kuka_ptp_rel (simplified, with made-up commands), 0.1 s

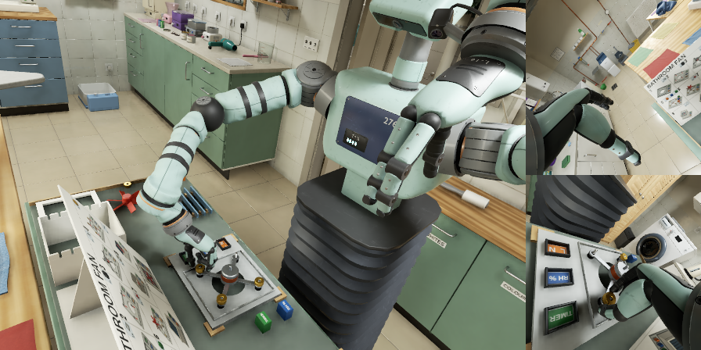R joints 65 39 -74 68 141 -85 -70, 462 -117 904, 0 1 -100, -56 83 0, 15, tips 13 20 104, 12 59 105, 5 37 62. L joints 106 74 -62 90 124 -110 76, 511 267 1368, 0 0 -100, -100 0 0, 81, tips 13 10 103, 18 -89 104, 3 -90 105. Torso joints 336. Base. Camera 797 367 1512, -62 -60 -51, -75 65 14

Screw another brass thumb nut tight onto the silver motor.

R: PTP_REL {A1 2.41, A2 -3.48, A3 -2.59, A4 -5.11, A5 3.76, A6 -7.78, A7 -6.21}
L: PTP_REL {A1 0.13, A2 -0.01, A3 -0.01, A4 -0.05, A5 0.09, A6 -0.12, A7 0.04}
